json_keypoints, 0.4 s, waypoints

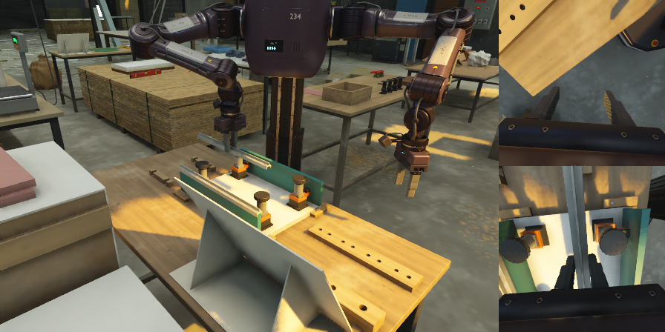R 240 -165 156, 1 0 -100, -80 60 -1, 20. L 412 404 153, 0 0 -100, -98 -22 0, 68. Base. Camera 1382 137 625, -89 -18 -42, -20 98 1
{"right": {"points": [239.2, -164.1, 276.3, 256.0, -176.5, 156.5, 223.7, -152.5, 156.2]}, "left": {"points": [411.3, 403.4, 272.5, 368.7, 394.0, 152.4, 454.4, 413.2, 152.7]}, "base": [0.0, 0.0, 0.000]}

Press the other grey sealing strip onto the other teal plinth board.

{"right": {"points": [196.4, -129.4, 277.6, 204.4, -135.4, 157.6, 187.9, -123.6, 157.6]}, "left": {"points": [411.4, 404.2, 272.1, 368.9, 394.7, 152.0, 454.5, 413.9, 152.2]}, "base": [0.0, -0.1, 0.000]}
